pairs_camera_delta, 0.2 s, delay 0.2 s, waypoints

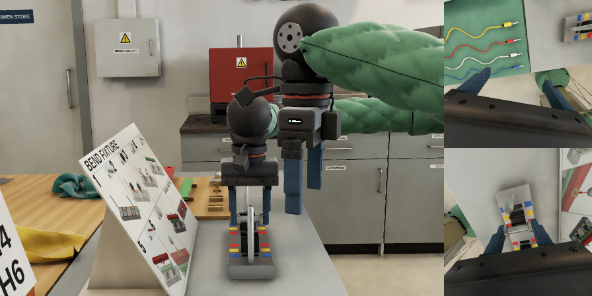R 56 141 923, 2 98 20, -100 1 2, 53. L 115 61 637, 2 98 20, 40 -19 90, 110. Camera 420, -2 -98 -20

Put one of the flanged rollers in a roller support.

R: position x=+1 y=+11 z=-1 rotation rx=-0.2 ry=+0.1 rz=-0.3 grip=-10 | L: position x=+0 y=+0 z=+0 rotation rx=+0.3 ry=-0.8 rz=+0.1
